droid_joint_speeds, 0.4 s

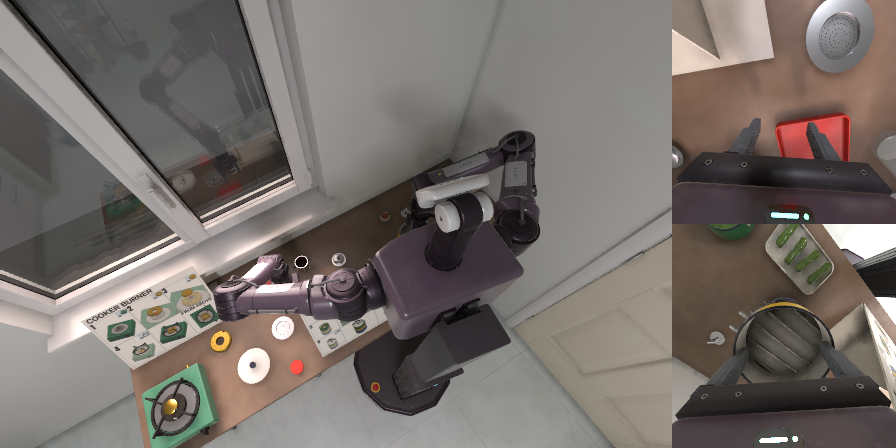R joints 92 41 -115 123 -69 -12 111, 345 -144 990, 0 0 -100, -85 52 0, 104. L joints 72 71 -121 94 -42 -9 106, 350 409 840, 0 0 -100, 9 100 0, 66. Torso joints 879. Base. Camera -168 274 2118, 51 -10 -85, -33 -94 -8

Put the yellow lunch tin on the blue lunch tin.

[-0.19, -0.04, -0.08, -0.17, 0.17, -0.16, -0.14, 0.00, 0.00, 0.00, 0.00, 0.00, 0.00, 0.00, 0.00, 0.40, 0.000, 0.000, 0.000, 0.000]
